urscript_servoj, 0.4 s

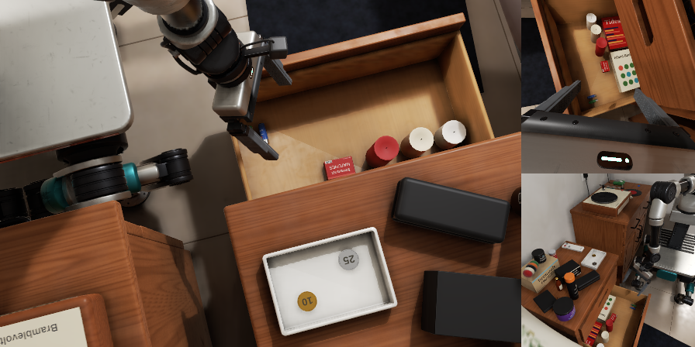R joints 28 78 10 100 33 -29 142, 504 -208 392, 35 -29 -89, -41 -90 14, 128. Torso joints 10. Camera 412 -449 1376, 4 15 -99, 97 -25 0
servoj([0.4801, 1.3664, 0.1743, 1.7482, 0.5722, -0.5148, 2.4757])
rq_move(1)
set_torso([0.010])

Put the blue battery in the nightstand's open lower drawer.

halt
